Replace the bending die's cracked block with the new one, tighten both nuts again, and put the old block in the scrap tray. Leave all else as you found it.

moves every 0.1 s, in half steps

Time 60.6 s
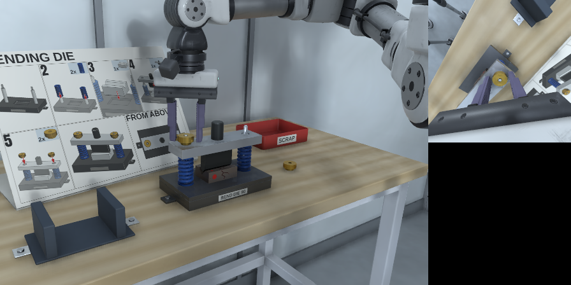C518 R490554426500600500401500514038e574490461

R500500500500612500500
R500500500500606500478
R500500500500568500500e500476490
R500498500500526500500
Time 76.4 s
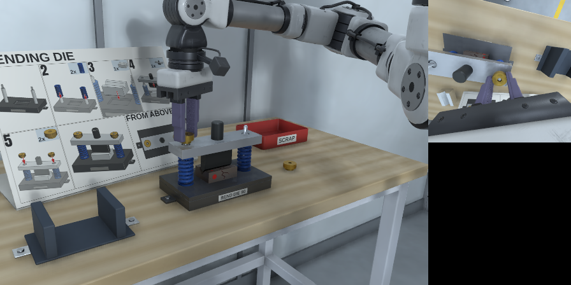C518 R489554426499600500456499410029e572505464

R502498500500386500500e497522503
R502498500500386500500
R502498500500386500500e494520501
R500498500500386500500
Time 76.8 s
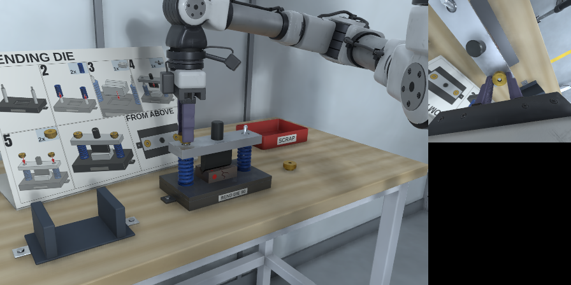C518 R489553426499600499537500407029e571510465

R500496500500388500500e502490500
R500496500500388500500e502480498
R502496500502386500500
R500496500500386500500e496512501
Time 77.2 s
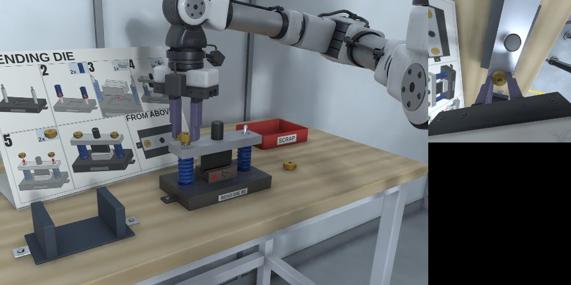C518 R490553426500600500593500464029e571510465

R500496500500386500500e504494501
R500496500500386502500e506482499
R500496500500386502500
R500496500500388502500e498512500
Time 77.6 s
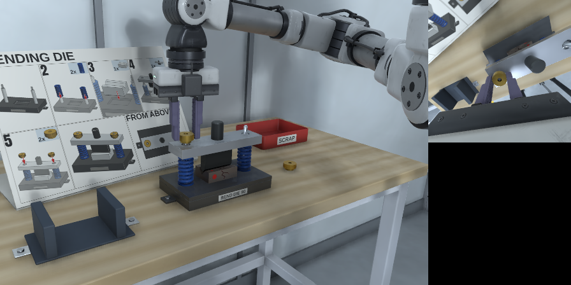C518 R490553426500600500589500545029e571509465

R500496500500388502500e502496500
R500494500500386500500e504484499
R500494500500386500500e502492500
R500494500500386500500
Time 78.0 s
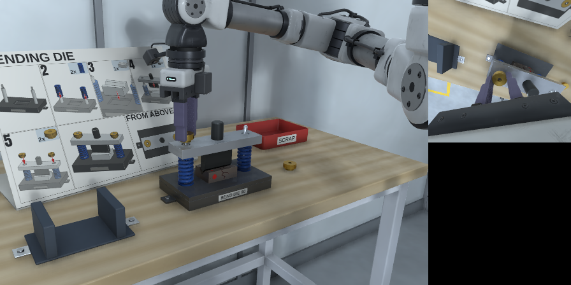C518 R490553426500600500527500596029e571508465

R500500500500394500500e494522501
R500502500500432500500
hold
hold
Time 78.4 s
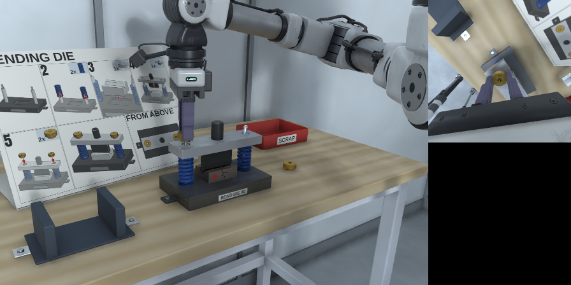C518 R490553426499600500477500597029e570512465

hold
R500498500
R500494500500500498500
R500492500
R500490500
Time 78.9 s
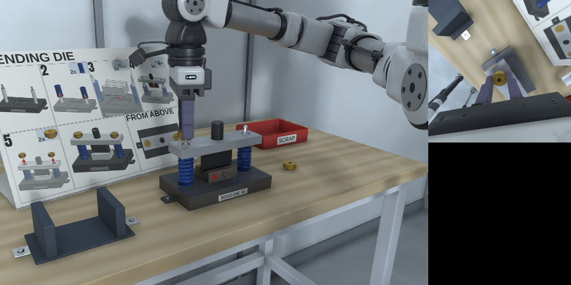C518 R490552426500600500477500597029e570511465

R500488500
R500488500
R498484500
R493482497500504500500
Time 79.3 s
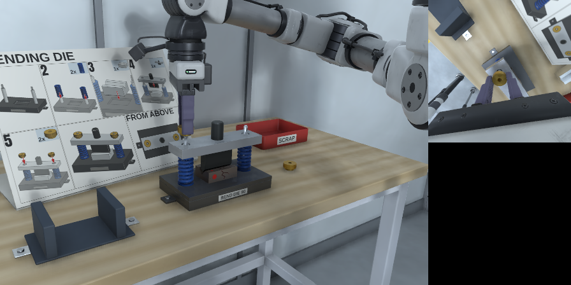C518 R489549426500600500477500597029e569510465

R478488495500512500500
R461496492502520500500e461482492
R444500488502528500500e448480489
R435500486500534502500e442486486
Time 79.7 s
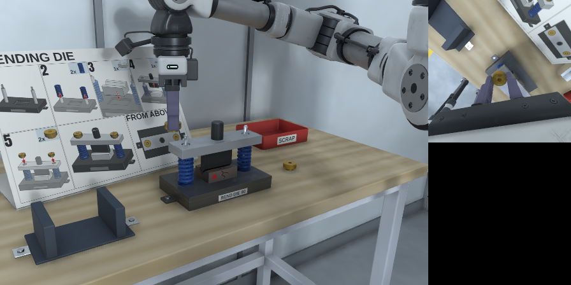C518 R482548425501600500491500600029e562507463

R435506486500536502500e441490484
R440510487500538500500e445492483
R446514487500538500500e451496484
R450518488500536502500e453502484
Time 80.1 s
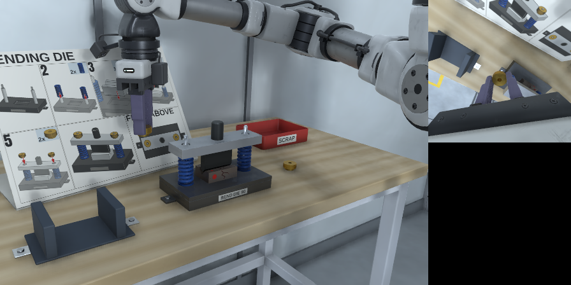C518 R469550422501600500518500598029e550505460

R455526490502536502500e464506487
R459532491500536502500e469508488
R466536493500536500500
R472540494500538500500
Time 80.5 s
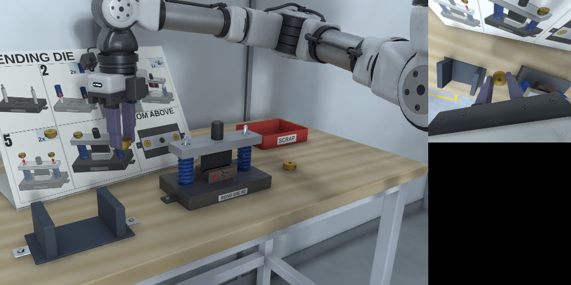C518 R460556420501600500544500590029e542507457

R476548495500538502500
R483552496500536502500
R487558497500536500500e491522498
R493562497500536500500e491524498
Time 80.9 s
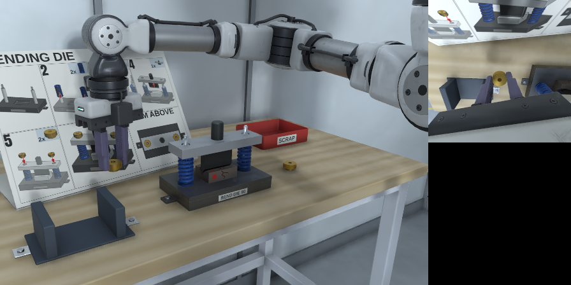C518 R456567419500600499567500575029e539512456

R496560499502534500500e498524500
R500556500502530500500e496526499
R500544500500522502500e498522500
R502532500500514502500e502518502
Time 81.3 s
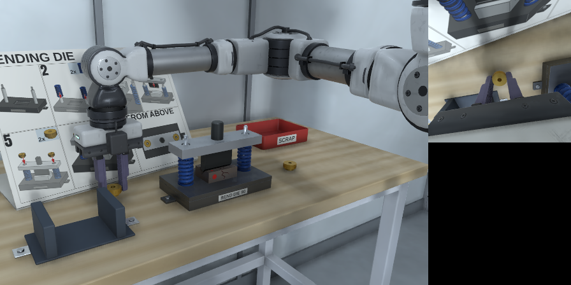C518 R456579419500600500581500558029e538517456

R500522500500506500500e500510500
R500518500e500508500
hold
R500508500
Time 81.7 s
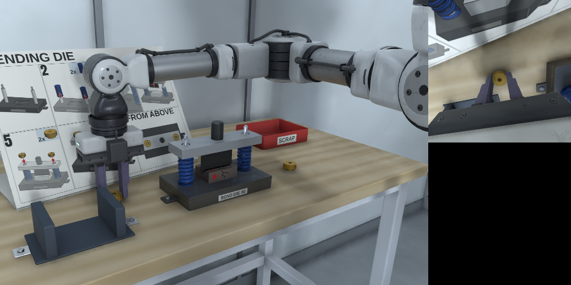C518 R456581419500600500583500556029e538518456

hold
hold
R500500500500500500500
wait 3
R500502500500500500513
hold
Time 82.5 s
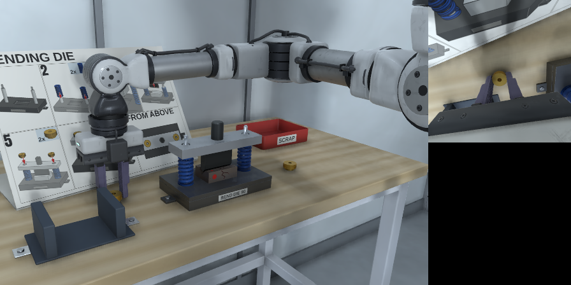C518 R456581419500600500583500556029e538518456

hold
hold
hold
hold
R500494500
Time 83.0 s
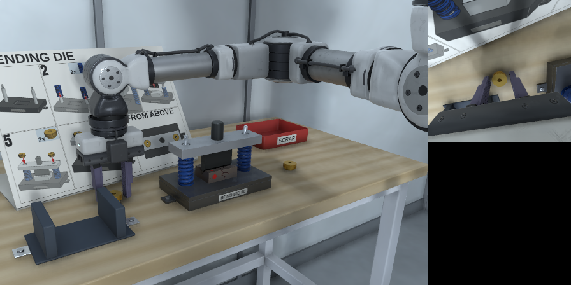C518 R456582419500600500583500556042e538519456

R500484500
R500472500500502500500
R500464500500510500500
R500458500500518500500
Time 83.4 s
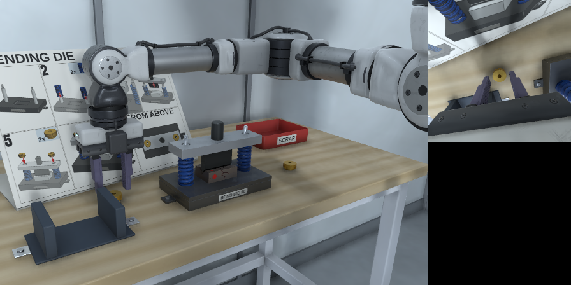C518 R456577419500600500585500553042e538516456

R500446500500526500500e500468498
R502438502500534500500e504462499
R505434503500536500500e502462498
R509440504500538500500e508466500
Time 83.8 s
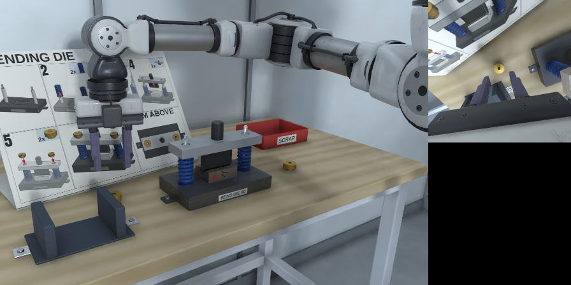C518 R456564419500600500594500533042e539509456

R513444505500538500500
R520450508500538500528
R527456510500536500500
R531462512500536500500
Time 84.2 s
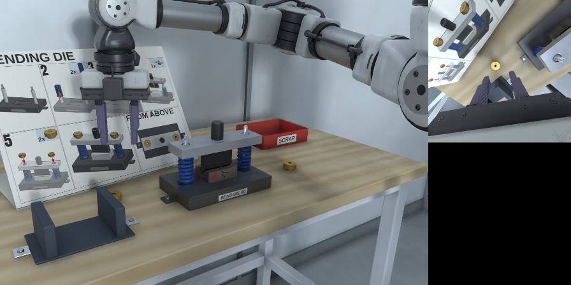C518 R460553421500600500600500506049e543504457

R536466513500538498500e535474509
R542472515500538498500e539476510
R547476516500536500500e548478512
R551482519500536500500e552484513
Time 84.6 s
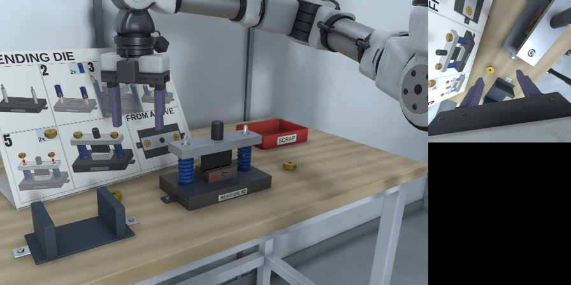C518 R469547424500600500598500479070e552499459

R556488520500536500500e558488514
R561494523500538500500e564490512
R565498525500538500500e570492511
R567500524500536498500e572492509
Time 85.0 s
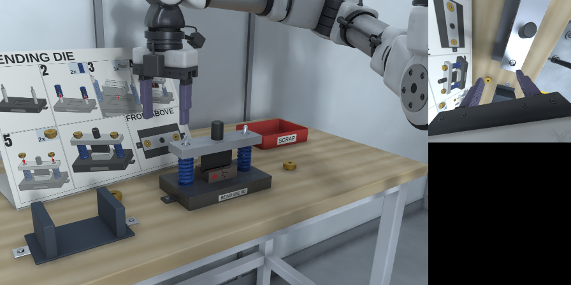C518 R482545428500600500588501453070e566496462

R567500524500536498500
R566502522500538500500
R564504523500538500500
R558506522500536500500e567496497
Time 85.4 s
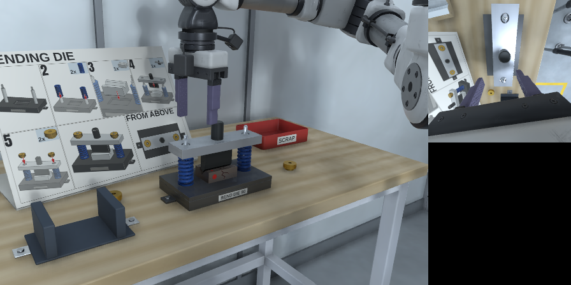C518 R496546433500600500572500430070e581496463

R549508520500532498500e558494495
R538512514500526498500e542496495
R522518507500516500500
R509518502500508500500
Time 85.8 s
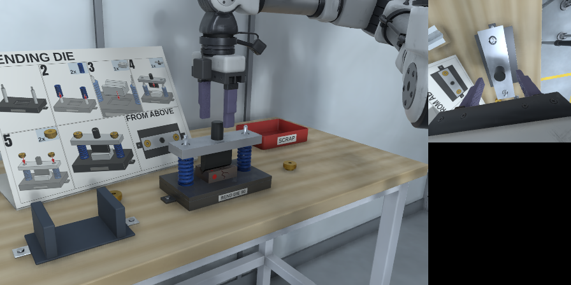C518 R504548436500600500557500418070e591496462

R502510500
hold
hold
R500512502
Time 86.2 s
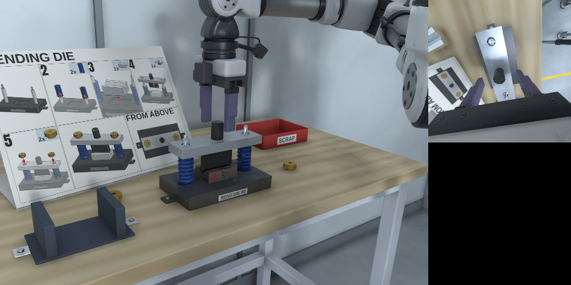C518 R504550436500600500556500417070e591496462

R500524502
R500536500
R500542500
R500538500
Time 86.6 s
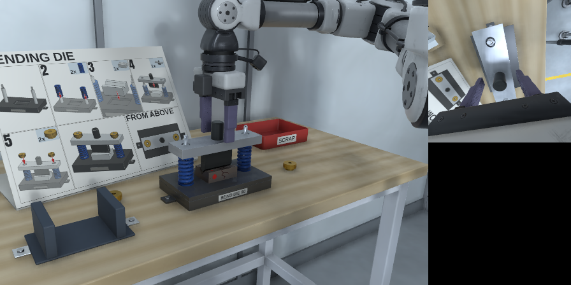C518 R504557437500600500556500417070e591500463

R500528500
hold
R500504500
hold
R500500500500500500472
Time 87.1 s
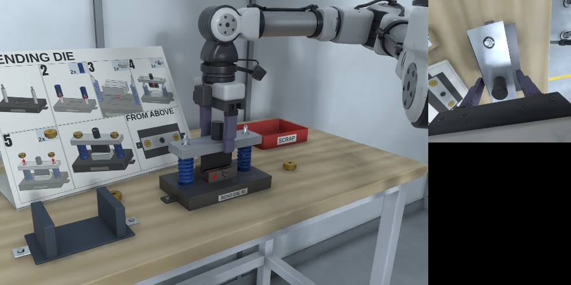C518 R504560437500600500556500417070e591502463

hold
hold
hold
hold
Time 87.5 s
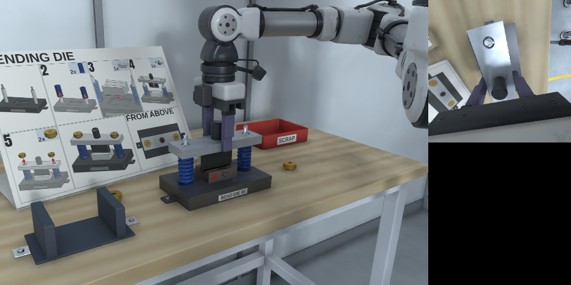C518 R504560436500600500556500417054e591502463

hold
R500496500e500490498
R500490500
R500482500
R500476500
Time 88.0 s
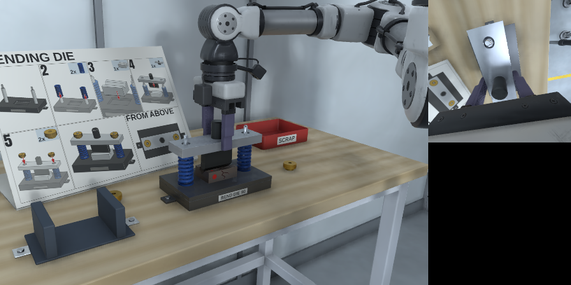C518 R504559437500600500556500417054e591501463

R500474500
R500470500
R500462500
R500450500
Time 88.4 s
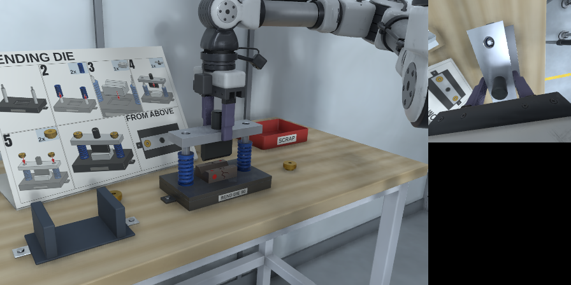C518 R504554437500600500556500417054e591499462

R495436495e494468493
R484420485e479456490
R466426469e457456491
R446448451e431464493
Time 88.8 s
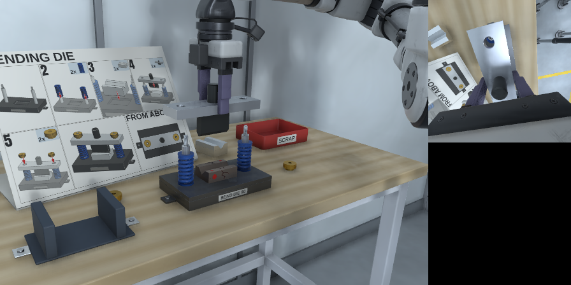C518 R501540433500600500556500417054e587491461

R429472438e412472493
R421486431e403476489
R420492426e398482484
R420494426
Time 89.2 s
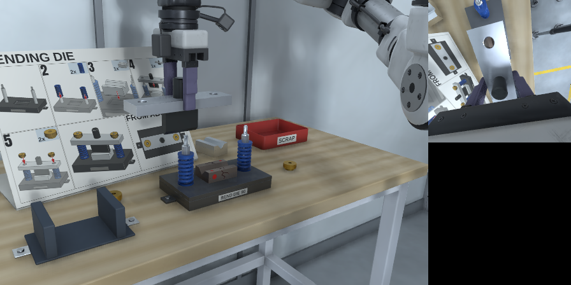C518 R485537419501600500556500417054e566486458

R420496426500500502500e393516481
R420500427
R420506427
R422510427
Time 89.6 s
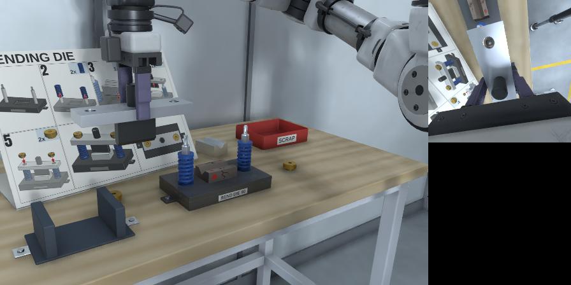C518 R468538404500600500556500417054e544489453

R425522431e410508454
R428536434e418514455
R439554446e432524462
R457576462e449536474
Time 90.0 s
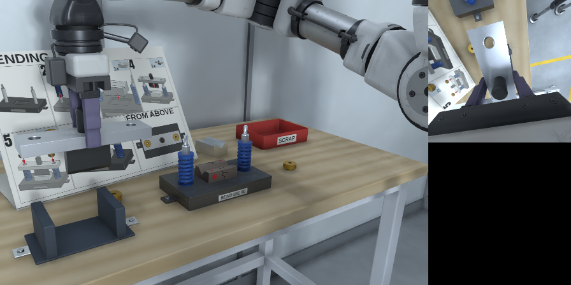C518 R453546390500600500556500417054e526492444

R477586480e469544490
R492584493e486540501
R500568500e495532505
R502546502e497522503
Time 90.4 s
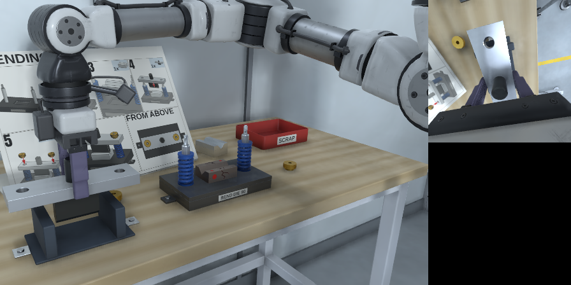C518 R450564387500600500556500417054e521501443

R502528502e498514502
R502514500e498508500
R500506502e500506502
hold
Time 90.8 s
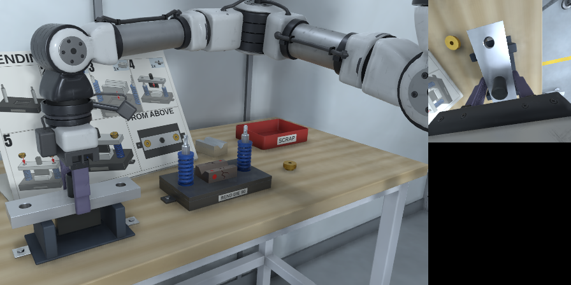C518 R450569387500600500556500417054e521503443

hold
R500494500500500500500
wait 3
R500500500500500500514
hold
hold
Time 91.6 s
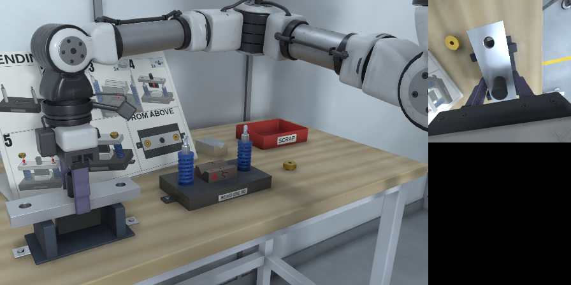C518 R450569387500600500556500417054e521504443

hold
hold
hold
R502496500
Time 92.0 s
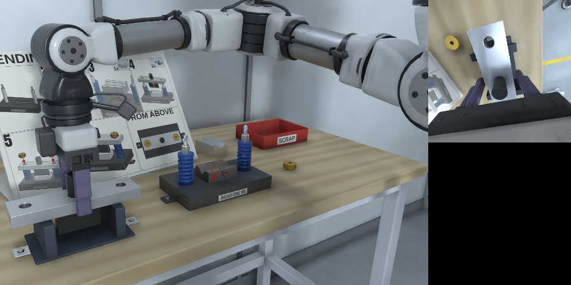C518 R450569387500600500556500417068e521504443

R502482500
R500462500
R500442502
R513434512e515464503
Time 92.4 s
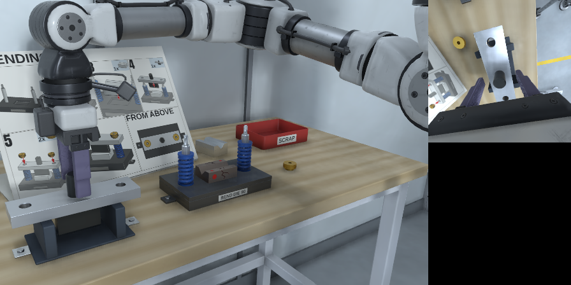C518 R450559388500600499556500417068e522501443

R533438530e539460520
R554452549e564470537
R572468566e583482549
R582480574e596492553
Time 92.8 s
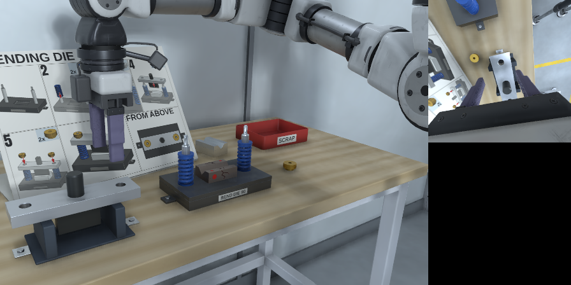C518 R463550399500600500556500417068e534494450

R585488577e601498549
R585494577e604502543
R585498577e609504537
R587502577e611508531
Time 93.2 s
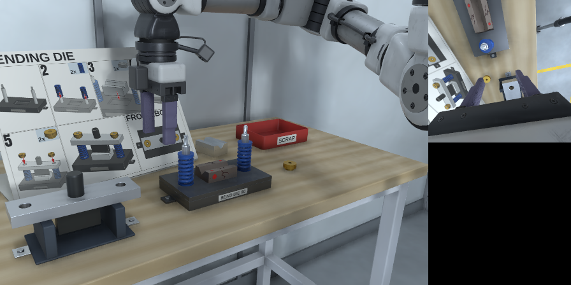C518 R481549415499600500556500417068e557494459

R587506577e612514524
R585512577e610518517
R582520576e608520509
R574530566
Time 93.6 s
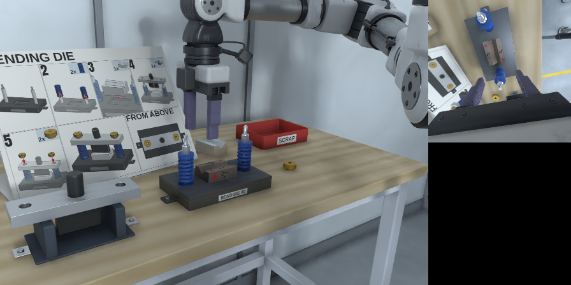C518 R499552431499600500556500417068e581498463

R554542548
R531550528
R513548513
R503534503
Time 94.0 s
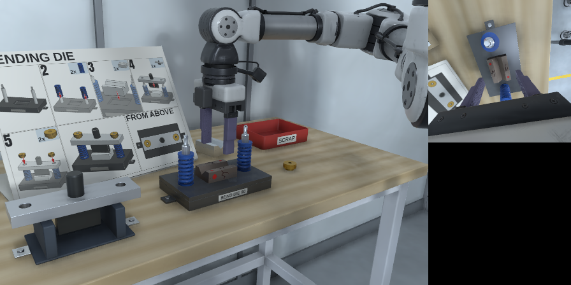C518 R504562437500600500557500417068e591505464

R500516500
hold
R500500500
hold
R500504500
R500516500
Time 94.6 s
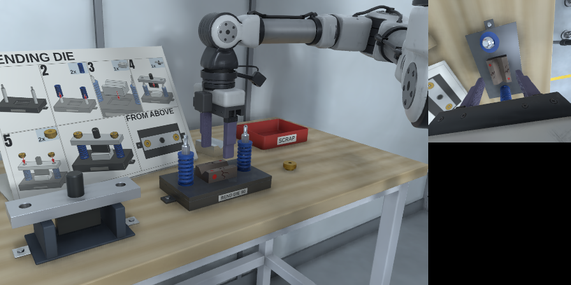C518 R504563437500600500556500417068e591506464

R500530498e496508501
R498542498e498510502
R500544500500502500500e498518502
R500538500
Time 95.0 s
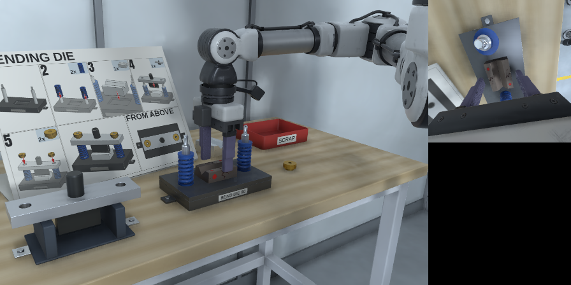C518 R504571436500600500556500417068e590509464

R500526500
hold
hold
R500500500502500500470
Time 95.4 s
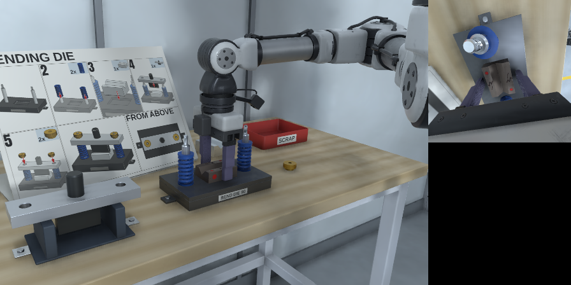C518 R504575436500600500556500417068e590511464

hold
hold
hold
hold
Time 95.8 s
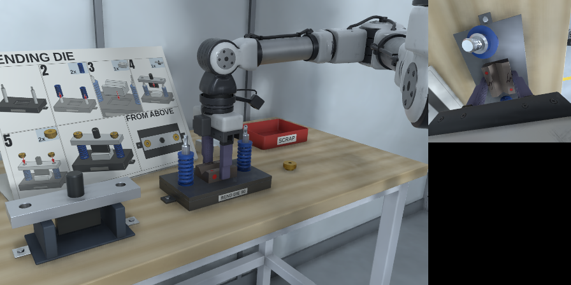C518 R504575436500600501556500417050e590510464

hold
hold
R500494500
R500486500
R500474500
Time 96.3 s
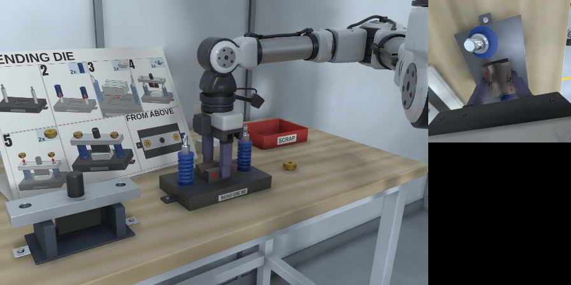C518 R504574436500600500556500417050e590510464

R500464500
R500442500500492500500
R500422500500484500500e503464495
R498404500500478500500e501456494
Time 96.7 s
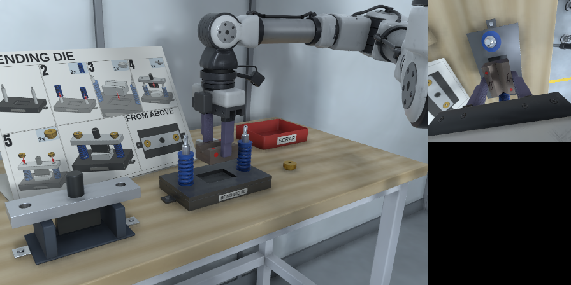C518 R504561436500600500562500421050e590505464

R500396502500474500500e505456493
R507400515500468500500e510464492
R516414535500466500500e521474491
R528442559500468500500e538496494
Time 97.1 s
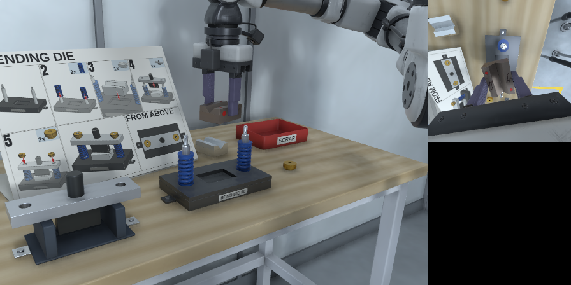C518 R506542441500600500578500438050e592498462

R539468582500470500500e551500491
R545486592500470500500e558486483
R546492596500470500500e554492484
R548496598500470500500e544506488
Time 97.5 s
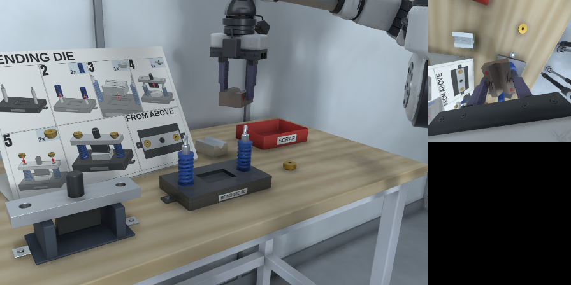C518 R516540461500600500590500457050e603497459

R548498598500470500500e540492485
R548496598502472500500e533484484
R546494596502472500500e525498490
R546496596500470500500e518512496
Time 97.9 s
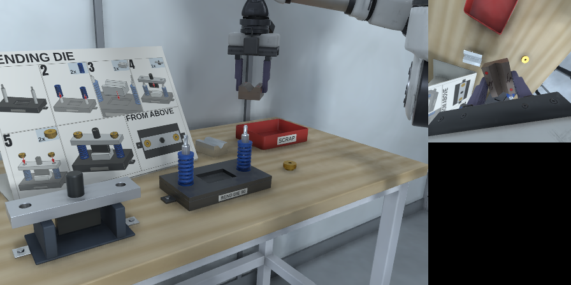C518 R525540482500600500597500477050e611497457

R546498598500470500500e510516500
R548502596500470500500e503518503
R546508596502468500500e499516504
R543518593502466500500e495516505
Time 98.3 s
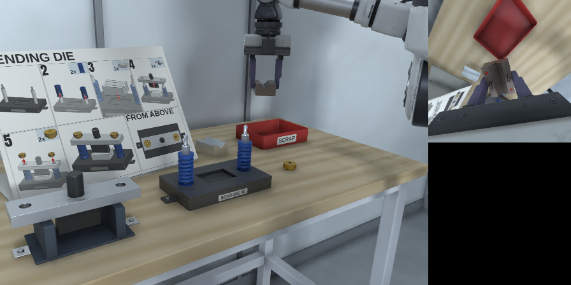C518 R535542502500600500600500500050e612501457

R540528589502464500500e490520508
R536544578500462500500e490526508
R531558567500462500500e492532508
R523566548502466500500e495538507
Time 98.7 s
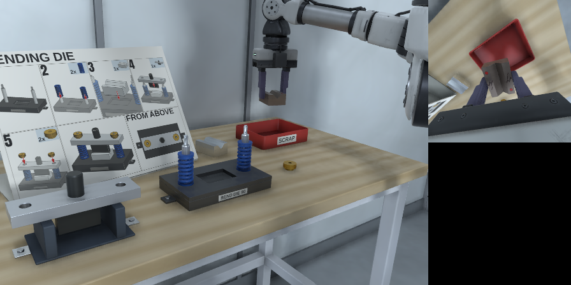C518 R543553518500600500596500526050e610507459

R513570532502470500500e497534505
R505558515500478500500
R501540506500486500500
R498518500502492500500
